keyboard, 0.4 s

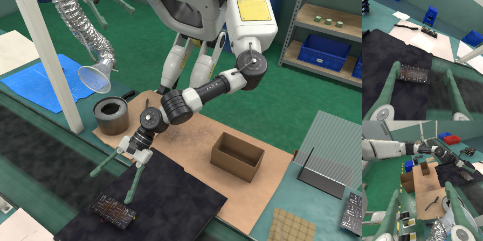R -235 484 1002, 69 50 -53, -62 2 -78, 124. L -219 772 455, -55 60 -58, -81 -24 53, 124. Camera 1658, 0 72 69, 100 0 0

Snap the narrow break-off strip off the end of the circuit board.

L> a25 f24 s21
